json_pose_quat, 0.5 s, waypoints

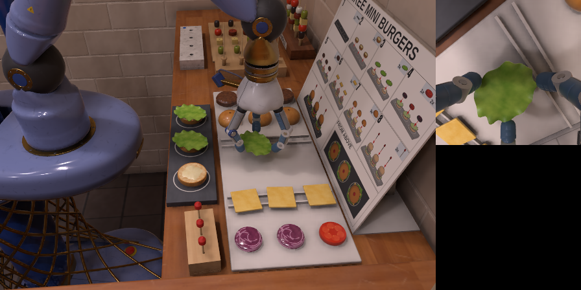R 508 -29 956, 1 0 -100, 82 57 1, 64, tips 0 -39 147, 34 20 147, -35 20 147. Base. Camera 494 -612 1435, -9 76 -65, 99 10 -2
{"arm": {"position": [0.508, -0.029, 0.956], "rotation": [0.005, 0.466, 0.885, 0.002], "gripper": 0.064, "thumb": [0.000, -0.039, 0.147], "index": [0.034, 0.020, 0.147], "middle": [-0.035, 0.020, 0.147]}, "base": [0.000, 0.000, 0.000]}

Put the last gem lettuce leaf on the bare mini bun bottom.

{"arm": {"position": [0.435, -0.075, 0.956], "rotation": [0.002, 0.308, 0.951, 0.001], "gripper": 0.049, "thumb": [0.000, -0.037, 0.146], "index": [0.032, 0.019, 0.146], "middle": [-0.032, 0.018, 0.147]}}
